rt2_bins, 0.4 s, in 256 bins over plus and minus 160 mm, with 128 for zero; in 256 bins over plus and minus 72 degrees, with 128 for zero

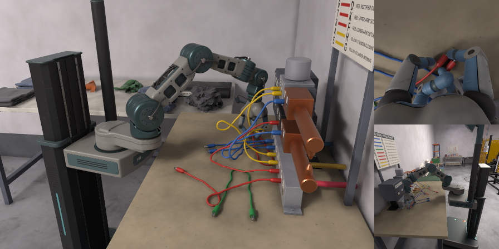R 545 330 23, -1 4 -100, 97 25 1, 17, tips 0 -18 158, 46 0 157, 0 18 157, 23 0 98. Base. Camera 758 -962 601, -35 86 -38, 93 36 -2

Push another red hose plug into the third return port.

0 128 128 128 128 128 128 227 128 128 128 128 128 128 128 128 128 128 128 128 128 128 128
